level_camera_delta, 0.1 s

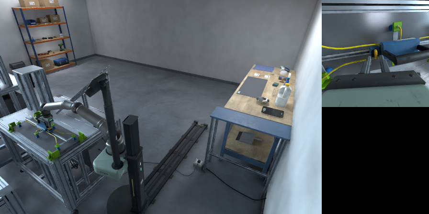R -1074 1069 1490, -18 98 11, -83 -21 51, 25. Base. Camera 1144, 0 50 86, 100 0 0

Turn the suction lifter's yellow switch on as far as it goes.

R493523504500500500500 B500500500
